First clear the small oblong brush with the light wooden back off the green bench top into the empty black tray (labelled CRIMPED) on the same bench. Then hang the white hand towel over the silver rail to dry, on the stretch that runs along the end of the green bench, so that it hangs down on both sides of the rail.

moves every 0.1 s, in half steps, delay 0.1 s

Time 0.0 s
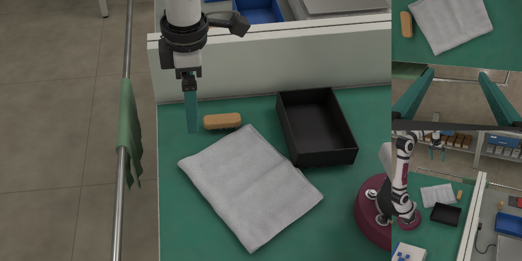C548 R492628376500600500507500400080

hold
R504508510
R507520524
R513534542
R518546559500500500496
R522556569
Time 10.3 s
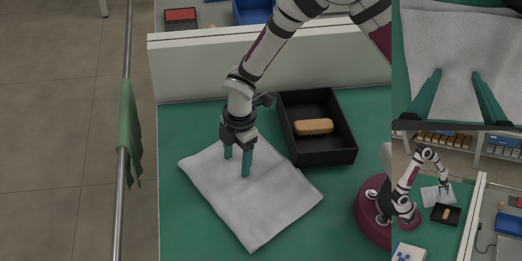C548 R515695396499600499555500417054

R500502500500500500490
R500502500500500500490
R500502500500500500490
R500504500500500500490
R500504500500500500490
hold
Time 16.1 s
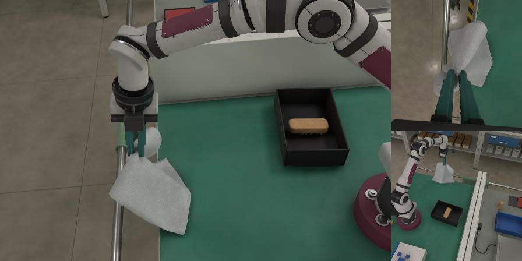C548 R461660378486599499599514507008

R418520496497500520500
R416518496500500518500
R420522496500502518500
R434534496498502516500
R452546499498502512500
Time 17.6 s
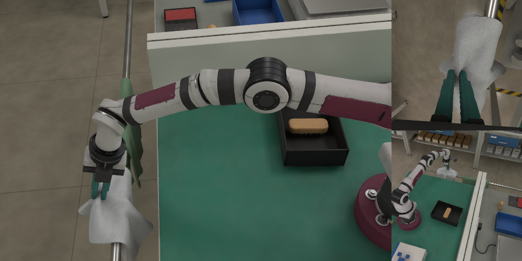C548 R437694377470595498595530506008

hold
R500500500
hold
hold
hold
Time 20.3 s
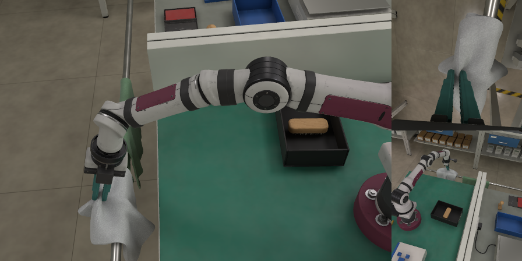C548 R437694377469595498595531506008

R498500500500500500536
hold
hold
hold
hold
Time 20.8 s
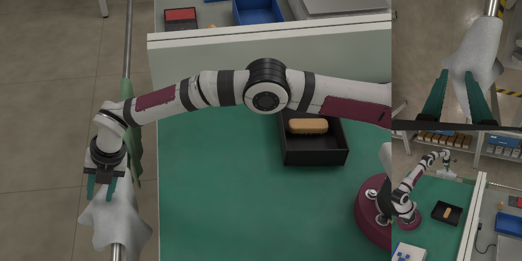C548 R437694377469595498595531506037

hold
R500500500500500500504
R504488500
R510470500500500500507
R522448503
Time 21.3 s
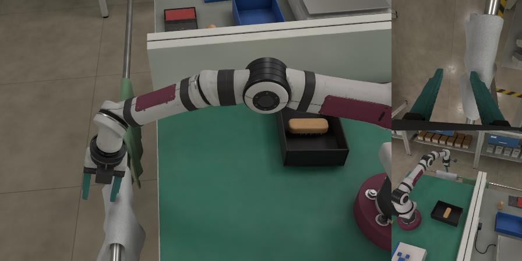C548 R437692377469595498595531506054

R532430503500500500508
R550424503500500492500
R568430506503500480508
R582438508503500472500
R590442508503500470506
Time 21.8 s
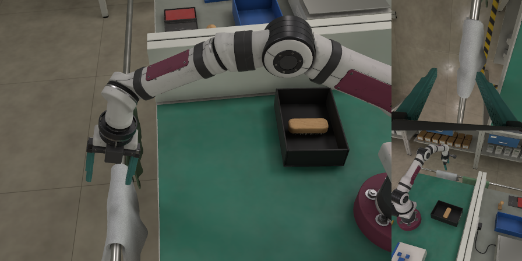C548 R449675378475597499597525507071

R590448508501500472500
R584452506501500472503
R568462506501500476500
R550472503502500482500
R530484503502500488500
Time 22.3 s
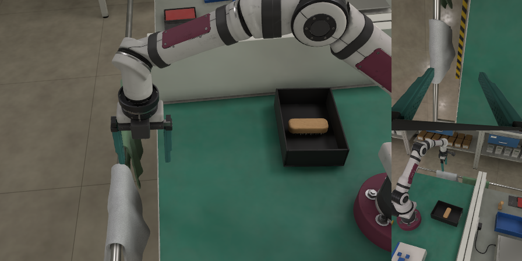C548 R468664379494600500600506507080

R514492500
hold
hold
hold
hold
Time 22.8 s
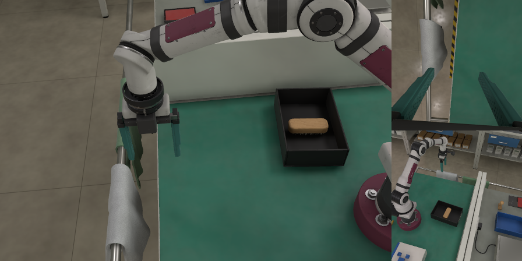C548 R472662380499600501600501507080

hold
hold
hold
hold
hold
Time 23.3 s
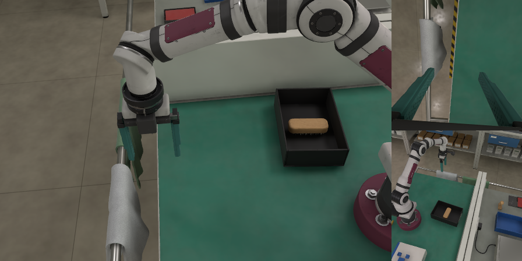C548 R472662380499600501600501507080

hold
hold
hold
hold
hold
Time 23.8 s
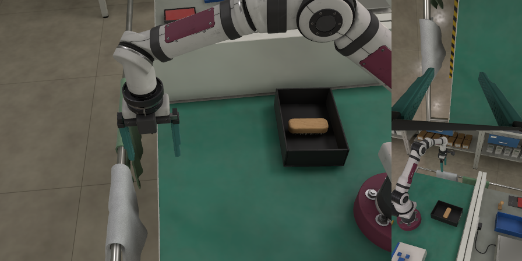C548 R472662380499600501600501507080

hold
hold
hold
hold
hold
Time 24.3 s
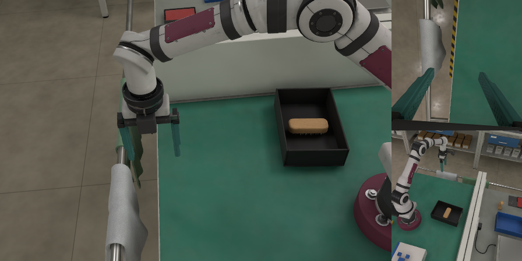C548 R472662380499600501600501507080

hold
hold
hold
hold
hold
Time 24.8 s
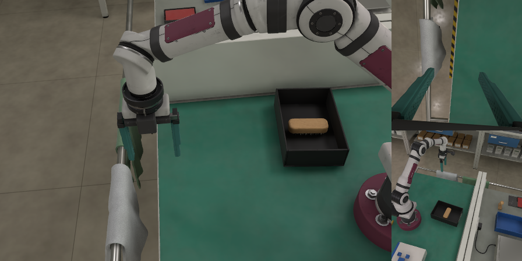C548 R472662380499600501600501507080

done
